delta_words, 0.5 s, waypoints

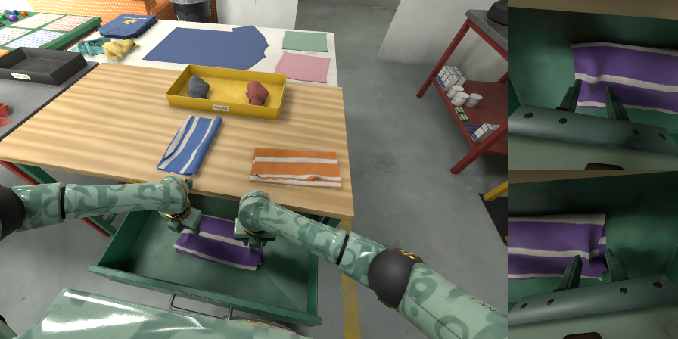R 2 663 237, -1 100 1, 100 1 -2, 42. L -206 664 279, -1 100 0, 94 1 -35, 42. Base. Head 10 52. Camera 1406, 0 79 62, 100 0 0

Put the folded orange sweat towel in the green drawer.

R right 27 up 146 away 19 tipaway 0 L right 29 up 147 away 18 tipaway 0 B500500500
